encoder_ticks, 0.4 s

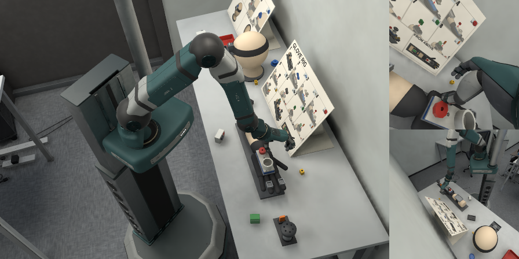R joints -44 44 124 -25 0, 400 346 129, 0 0 -100, 72 69 0, 56, tips 17 14 124, 23 86 126, 6 86 125. Torso joints 758. Base. Camera 834 -439 1383, -47 42 -78, 77 63 -13
1550,2554,3460,1758,2047,56,17,14,124,23,86,126,6,86,125,758,0,0,2048

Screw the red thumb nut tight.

1549,2554,3465,1754,2046,64,10,6,124,23,86,126,6,86,125,758,0,0,2048
